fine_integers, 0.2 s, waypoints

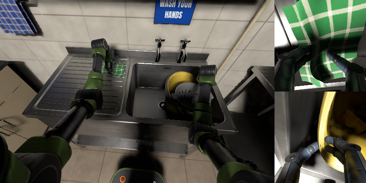R 765 -404 879, 40 -1 -91, -47 86 -22, 8, tips 0 -8 145, 12 18 146, -12 17 146. L 805 264 912, -1 0 -100, 96 -26 -1, 27, tips 0 23 145, 12 -20 146, -12 -22 146. Camera 110 5 1513, 62 5 -78, 9 -100 0
76474,-40426,87879,-7252,26401,-1674,784,0,-768,14488,1152,1792,14644,-1152,1660,14572,80494,26422,91195,-24879,-19017,136,2679,0,2328,14533,1152,-1958,14614,-1151,-2164,14608

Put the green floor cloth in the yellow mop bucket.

76475,-40463,87890,-7136,26429,-1759,0,0,540,13867,1151,696,14298,-1152,818,14261,80439,26409,90696,-24901,-19042,88,1588,0,1692,14537,1152,-1374,14613,-1152,-1637,14609
